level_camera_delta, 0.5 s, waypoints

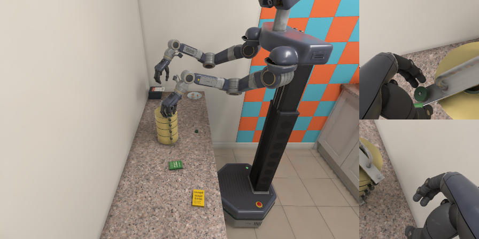R -127 527 1186, 0 100 0, -79 0 -62, 42, tips 15 19 125, 24 75 125, 6 75 125, -10 40 66, -21 39 60. L -76 614 914, 0 100 1, 88 0 47, 37, tips 15 -21 124, 24 -73 126, 6 -73 126, -10 -41 66, -22 -40 59. Base. Camera 872, -2 58 81, 100 3 0

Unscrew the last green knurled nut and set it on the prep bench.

R500500500500500500501t500500500i500500500m500500500r500500500l500500500 L500500500499568501499t500500500i500500500m500500500r500500500l500500499 B500500500
